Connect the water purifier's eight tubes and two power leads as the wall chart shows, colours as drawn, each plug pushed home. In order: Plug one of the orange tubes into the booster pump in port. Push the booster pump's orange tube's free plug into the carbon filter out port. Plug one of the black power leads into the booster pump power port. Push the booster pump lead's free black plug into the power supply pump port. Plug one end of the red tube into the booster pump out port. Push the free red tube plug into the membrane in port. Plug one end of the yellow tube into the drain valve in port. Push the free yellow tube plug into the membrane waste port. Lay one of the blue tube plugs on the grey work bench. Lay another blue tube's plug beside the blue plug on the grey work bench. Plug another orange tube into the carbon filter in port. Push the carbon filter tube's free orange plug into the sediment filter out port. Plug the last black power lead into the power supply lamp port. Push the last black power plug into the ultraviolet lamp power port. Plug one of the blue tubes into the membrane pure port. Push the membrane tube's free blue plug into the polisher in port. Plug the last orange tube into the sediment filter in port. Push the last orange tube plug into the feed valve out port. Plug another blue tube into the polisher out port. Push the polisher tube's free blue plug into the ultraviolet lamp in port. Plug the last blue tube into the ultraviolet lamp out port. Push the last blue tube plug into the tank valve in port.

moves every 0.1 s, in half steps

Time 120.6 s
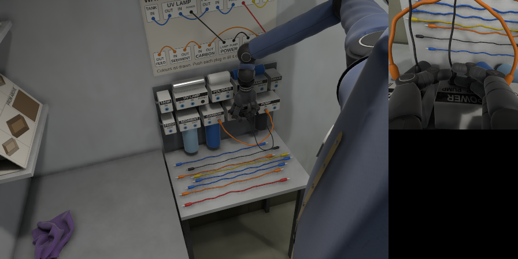C537 R543742576498600508404500474001t500486657i515506660m485513660e631598536

R501496497
hold
hold
hold
hold
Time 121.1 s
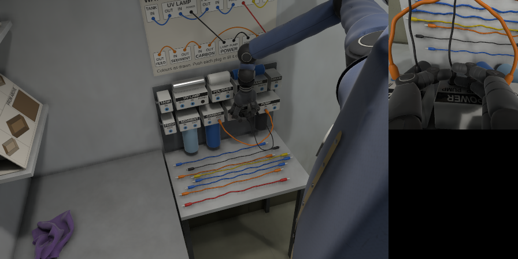C537 R543742576498600509403500474001t500486657i515506660m485513660e632598536

hold
R501496497
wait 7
Rt500514492i500488493m500487494
Rt500511494i500491494m500490495
Rt500503498i500501498m500497498
Rt500496501i500511500m500504500
Rt500494501i500511499m500506500
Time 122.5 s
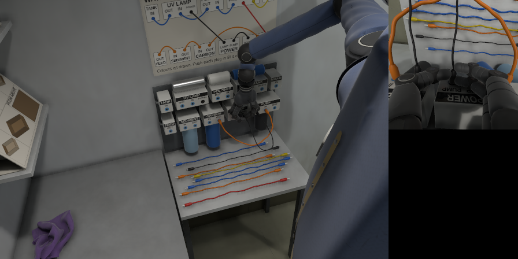C537 R543742576498600509403500474007t500484658i515513660m485515660e632598536

Rt500494501i500511499m500506500
Ri500506500
Ri500502500m500501500
Rt500500501
R503480489t500501500i500499500
